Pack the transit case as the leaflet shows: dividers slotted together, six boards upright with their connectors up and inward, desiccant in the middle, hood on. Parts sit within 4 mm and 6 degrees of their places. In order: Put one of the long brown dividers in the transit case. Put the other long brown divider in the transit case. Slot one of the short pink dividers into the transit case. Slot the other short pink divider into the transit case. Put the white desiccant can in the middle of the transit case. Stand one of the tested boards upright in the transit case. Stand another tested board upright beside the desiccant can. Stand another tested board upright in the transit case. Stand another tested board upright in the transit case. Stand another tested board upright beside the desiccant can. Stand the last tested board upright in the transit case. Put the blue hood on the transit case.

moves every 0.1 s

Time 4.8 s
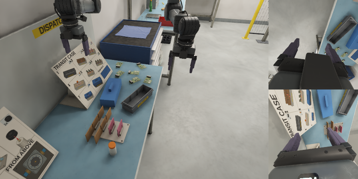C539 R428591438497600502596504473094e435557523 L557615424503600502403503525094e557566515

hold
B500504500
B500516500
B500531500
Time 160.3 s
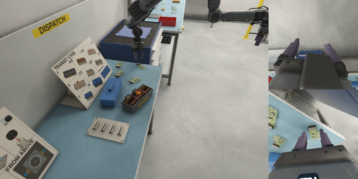C539 R505661546503599487589503545045e505558489 L739637556499600504451503413094e651588580

hold
hold
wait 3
R497510501499500500500
R495520501
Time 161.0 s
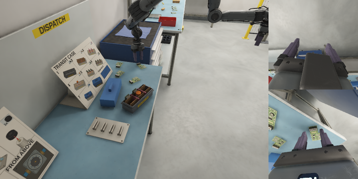C539 R504664546503599487589504545045e505558490 L739637556499600504451503413094e651588580

R497522502
R498519500
R500513500
R500508500
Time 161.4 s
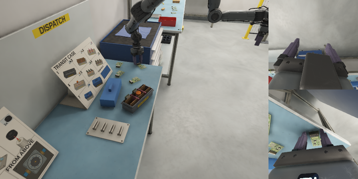C539 R504671546503599486589504545045e508561494 L739637556499600504451503413094e651588580

R500504500
hold
R500500500
hold
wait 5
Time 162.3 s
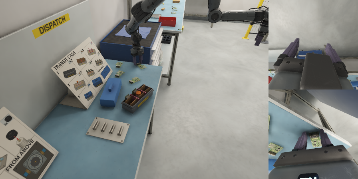C539 R504672546503599487589504545045e509561495 L739637556499600504451503413094e651588580

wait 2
R500500500500500500495
hold
R500500500500500500495
hold
R500500500500500500495
hold
R500500500500500500495
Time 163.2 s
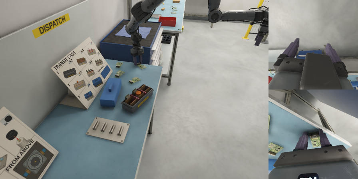C539 R504672546503599487589504545040e509561495 L739637556499600504451503413094e651588580

hold
R500500500500500500495
hold
R500500500500500500495
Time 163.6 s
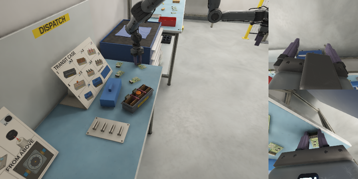C539 R504672546503599487589504545031e509561495 L739637556499600504451503413094e651588580

hold
R500500500500500500495
R500500500500500500504
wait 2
R500493499
R500486498e494497489
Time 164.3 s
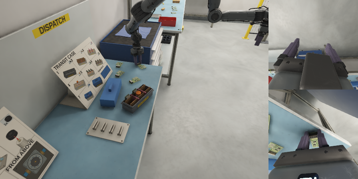C539 R504671546503599487589504545030e508561494 L739637556499600504451503413094e651588580

R499483498
R500484495501500500500
R500483489506498503500
R500483479512496507500
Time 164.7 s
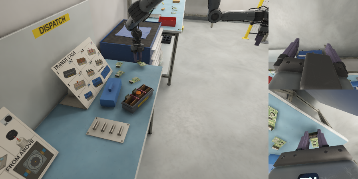C539 R504663544501600491588504546030e504558485 L739637556499600504451503413094e651589580

R500483474515495508500
R500483475515496508500
R500482476515496508500e505486435
R500483476515495509500
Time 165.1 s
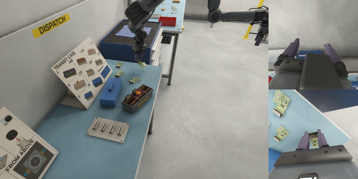C539 R504655532488598513585504553030e503553455 L739637556499600504451503413094e651589580

R500487476514495509500
R500490477513496509500
R500491478513496509500
R499491477513496509500
